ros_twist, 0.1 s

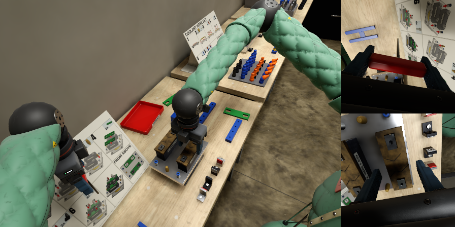R 599 52 156, 0 0 -100, -100 1 0, 64. L 755 349 280, 0 0 -100, 91 -42 0, 83. Base. Camera 376 408 738, 45 -56 -70, -83 -54 -11

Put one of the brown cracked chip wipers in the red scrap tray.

right_twist: {linear: {x: -0.004, y: -0.013, z: -0.079}, angular: {x: 0.00, y: 0.00, z: 0.00}}
right_gripper: {position: 0.064}
left_twist: {linear: {x: 0.000, y: 0.000, z: 0.000}, angular: {x: 0.00, y: 0.00, z: 0.00}}
left_gripper: {position: 0.060}
cmd_vel: {linear: {x: 0.000, y: 0.000}, angular: {z: 0.00}}
